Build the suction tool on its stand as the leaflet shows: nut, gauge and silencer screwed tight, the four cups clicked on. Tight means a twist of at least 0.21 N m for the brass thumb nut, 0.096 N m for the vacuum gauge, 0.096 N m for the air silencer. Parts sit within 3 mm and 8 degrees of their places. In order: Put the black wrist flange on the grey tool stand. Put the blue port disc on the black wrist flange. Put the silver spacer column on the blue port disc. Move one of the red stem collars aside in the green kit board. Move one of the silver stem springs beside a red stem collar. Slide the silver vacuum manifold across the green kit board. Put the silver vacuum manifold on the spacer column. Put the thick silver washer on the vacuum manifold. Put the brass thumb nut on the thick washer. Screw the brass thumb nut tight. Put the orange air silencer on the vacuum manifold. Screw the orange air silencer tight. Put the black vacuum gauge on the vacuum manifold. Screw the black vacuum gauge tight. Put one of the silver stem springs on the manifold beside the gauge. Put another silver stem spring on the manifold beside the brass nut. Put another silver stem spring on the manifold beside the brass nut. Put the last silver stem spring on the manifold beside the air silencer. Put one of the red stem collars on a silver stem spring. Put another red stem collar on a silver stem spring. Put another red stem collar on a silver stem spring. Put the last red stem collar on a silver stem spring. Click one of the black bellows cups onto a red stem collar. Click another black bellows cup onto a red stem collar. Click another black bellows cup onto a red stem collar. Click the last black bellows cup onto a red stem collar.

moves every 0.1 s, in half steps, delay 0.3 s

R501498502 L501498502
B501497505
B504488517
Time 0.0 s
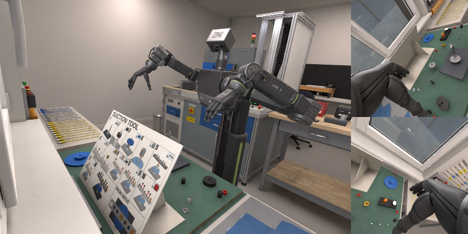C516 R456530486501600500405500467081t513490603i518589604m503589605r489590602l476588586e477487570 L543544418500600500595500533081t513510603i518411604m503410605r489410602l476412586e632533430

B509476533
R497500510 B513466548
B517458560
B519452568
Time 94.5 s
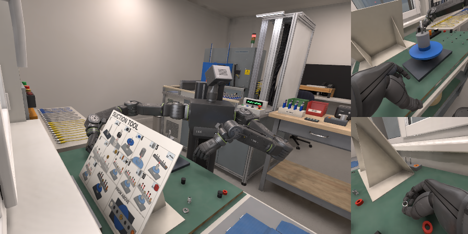C516 R417610452571567479465508407008t512528604i521549606m506550605r492534552l482533547e432572548 L537601447482592535589500545038t513495605i513427605m505463562r491466555l482468550e634587457

Rt501503499i499497499
Rt500501500i500499500
Rt500499500i500501500m500501500
Rt500499500i500501500m500502500
Rt500498500i500502500m500503500
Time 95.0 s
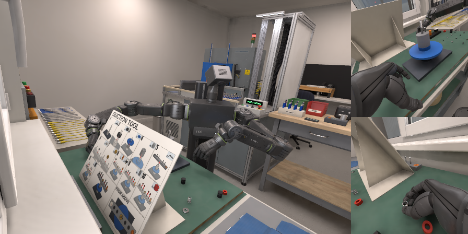C516 R417610452571567479465508407008t513528604i521549606m506550605r492534552l482533547e432572547 L537601447482592535589500545038t513495605i513427605m505463562r491466555l482468550e634587457

Rt500497500i500503500m500503500
Rt500496500i500504500m500503500
Rt500498500i500505499r500500502l500500501
hold
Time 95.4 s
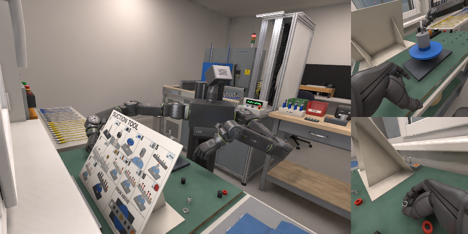C516 R417610452571567479465508407011t513527604i521550606m506551605r492534552l482533547e432572547 L537601447482592535589500545038t513495605i513427605m505463562r491466555l482468550e634587457

Ri499502500r500499502
Rr500500502l500500502
Rm500501500
Ri500499500r500500501
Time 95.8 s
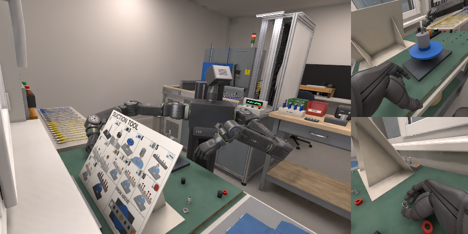C516 R417610452571567479465508407018t513524604i521555605m506554605r492534553l482533548e432572547 L537601447482592535589500545038t513495605i513427605m505463562r491466555l482468550e634587457

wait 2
R490480506t500497500i500502500m500502501
R479460507
R470446490498498508500m500502500
R468442464500496516500
R470444427500492529500
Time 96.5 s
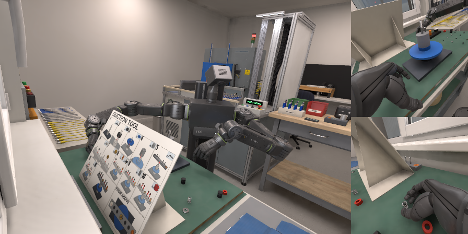C516 R417610453571567479465508407019t513523604i520555606m506556605r492534555l482533550e432572547 L537601447482592535589500545038t513495605i513427605m505463562r491466555l482468550e634587457

R474446397500490537500
R477448380500488544500
R481450374501488548500e514456361
R483454388499486548500e521456371
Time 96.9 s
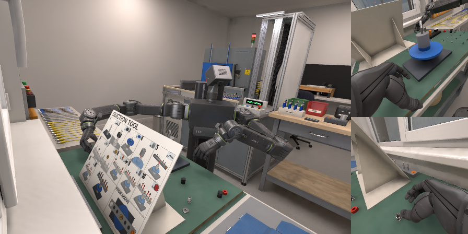C516 R411601448567572480467505406024t512521604i520557606m506557605r492534555l482533550e431570541 L537601448482592535589500545038t513495605i513427605m505463562r491466555l482468550e634587457

R488456408499484549500
R494464438497480547500
R501470465496476545500
R506478485497472543500
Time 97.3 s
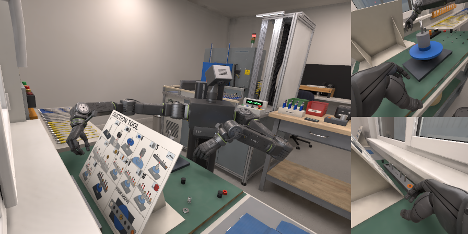C516 R407595431552584485473499404024t512521604i520557606m506558605r492534555l482533550e432564520 L537601447482592535589500545038t513495605i513427605m505463562r491466555l482468550e634587457

R509482496495470542500
R512482501495470540500
R511484505493470540500
R511484505491472539500
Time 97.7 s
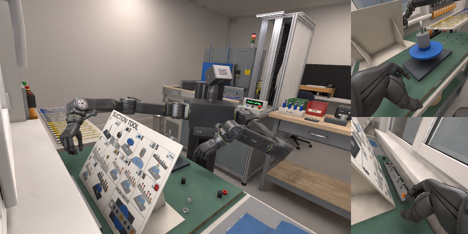C516 R405590420528595489487492401024t512521604i520557606m506558605r492534555l482533550e434560511 L537601447482592535589500545038t513495605i513427605m505463562r491466555l482468550e634587457

R511484505489472539500
R513486504487472538500
R514488502486472537500
R517492492484470537500
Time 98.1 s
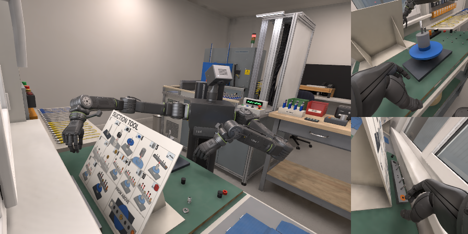C516 R406587420510599489504488401024t512521604i520557606m506558605r492534555l482533550e434560513 L537601447482592535589500545038t513495605i513427605m505463562r491466555l482468550e634587457

R518498480482470535500
R526508459482470535500
R531518442480470534500
R535524427478470533500
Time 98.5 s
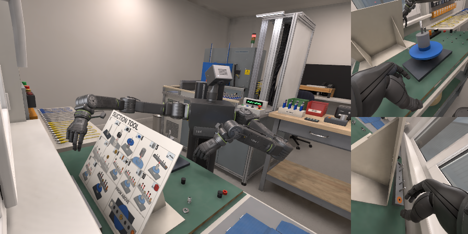C516 R407585420488597480525484405024t512521604i520557606m506558605r492534555l482533550e432561518 L537601447482592535589500545038t513495605i513427605m505463562r491466555l482468550e634587457

R534528420477470531500e515498454
R534528422477472529500e516502450
R530526429480476526500
R519524447485484519500
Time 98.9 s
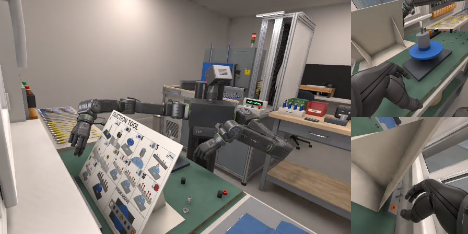C516 R411587411474591467545481413024t512521604i520557606m506558605r492534555l482533550e433562515 L537601447482592535589500545038t513495605i513427605m505463562r491466555l482468550e634587457

R508522465
R502514484495496505500
hold
hold
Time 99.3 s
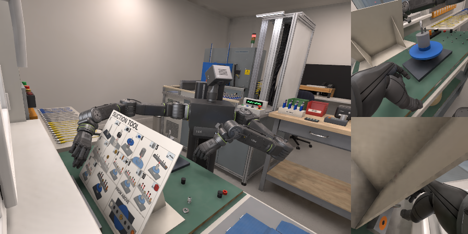C516 R415592398467582453560480422024t512521604i520557606m506558605r492534555l482533550e435562507 L537601447482592535589500545038t513495605i513427605m505463562r491466555l482468550e634587457

hold
hold
R496514493
R492528485
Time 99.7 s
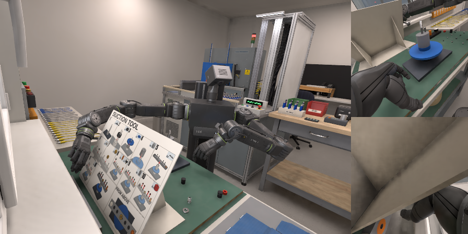C516 R415594396466580451561480424024t512521604i520557606m506558605r492534555l482533550e436563505 L537601447482592535589500545038t513495605i513427605m505463562r491466555l482468550e634587457

R488536482
R490534485
R491526487
R494522492
R497514495
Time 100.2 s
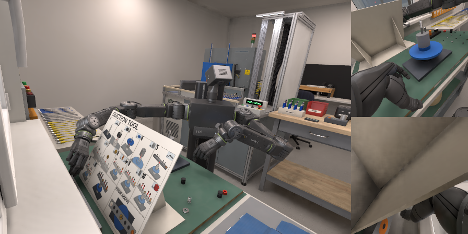C516 R414597394466580451562479424024t512521604i520557606m506558605r492534555l482533550e437565502 L537601447482592535589500545038t513495605i513427605m505463562r491466555l482468550e634587457

hold
hold
hold
Rl499500501
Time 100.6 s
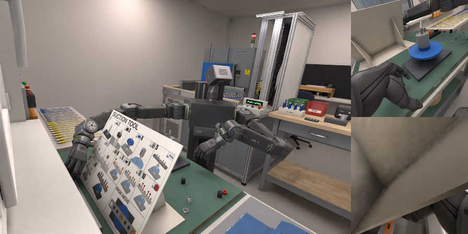C516 R413601392466580451562479424024t512521604i520557606m506558605r492534555l483533550e439567499 L537601448482592535589500545038t513495605i513427605m505463562r491466555l482468550e634587457

hold
Rt500505500i500494500m500496500l500500501
hold
Rt500505500i500494499m500496500
Rt500504500i500495499m500495500
